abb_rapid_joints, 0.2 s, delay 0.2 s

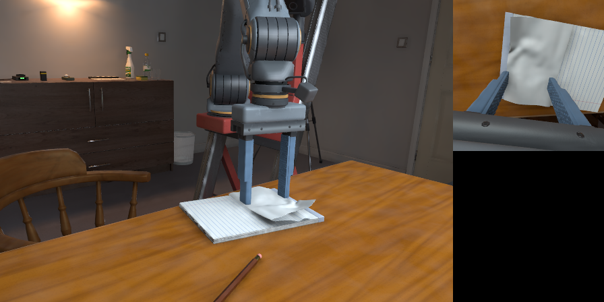R joints -56 37 84 0 58 -22, 468 553 21, 0 1 -100, 98 -22 0, 72. Torso joints 448. Camera 950 1007 264, -63 -74 -24, -77 64 3
MoveAbsJ [-55.8,37.2,84.3,0.4,58.3,-21.8], vmax, fine, tool0;
g_MoveTo 72.4;
Set_torso [448.3];

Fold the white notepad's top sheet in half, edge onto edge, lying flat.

MoveAbsJ [-55.3,37.6,83.8,0.3,58.3,-22.4], vmax, fine, tool0;
g_MoveTo 62.4;
